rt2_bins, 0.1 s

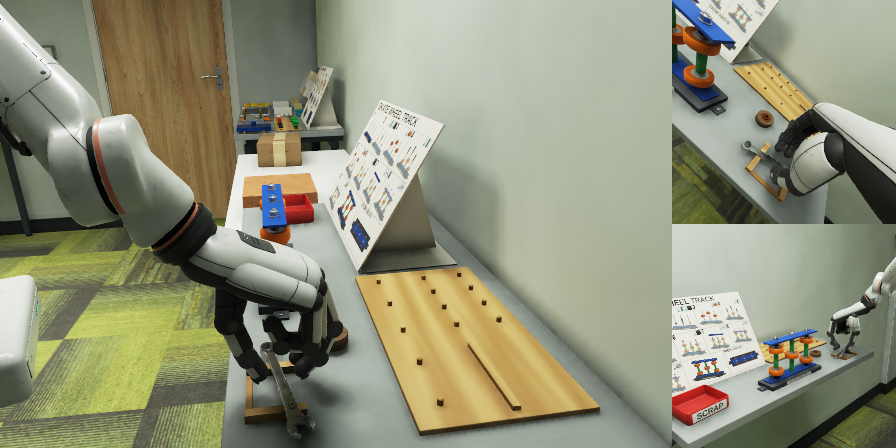R 470 -332 843, 3 0 -100, 99 -14 3, 28, tips 22 42 176, 33 91 178, 9 90 178, -14 58 94, -31 56 85. Base. Camera 313 -785 1192, 43 83 -35, 88 -47 -2

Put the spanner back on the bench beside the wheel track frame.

0 128 128 124 128 128 128 203 128 128 128 128 128 128 128 128 128 128 128 128 128 128 128 128 128 128
